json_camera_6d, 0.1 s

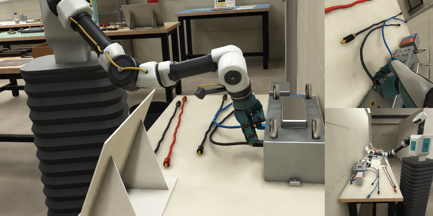R 255 89 1205, 33 94 -6, 21 -1 98, 9, tips 17 33 125, 25 57 127, 7 58 125, -10 43 56, -22 42 50. Base. Camera 521, -9 -95 -29
{"arm": {"position": [0.255, 0.089, 1.205], "rotation": [-0.920, 0.335, 0.205, 0.212, -0.014, 0.977], "gripper": 0.009, "thumb": [0.017, 0.033, 0.125], "index": [0.025, 0.057, 0.127], "middle": [0.007, 0.058, 0.125], "ring": [-0.010, 0.043, 0.056], "little": [-0.022, 0.042, 0.050]}, "base": [0.000, 0.000, 0.000]}

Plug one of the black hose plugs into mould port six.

{"arm": {"position": [0.254, 0.089, 1.205], "rotation": [-0.920, 0.335, 0.204, 0.212, -0.014, 0.977], "gripper": 0.000, "thumb": [0.016, 0.044, 0.121], "index": [0.023, 0.053, 0.124], "middle": [0.006, 0.056, 0.123], "ring": [-0.010, 0.043, 0.059], "little": [-0.021, 0.041, 0.051]}, "base": [0.000, 0.000, 0.000]}
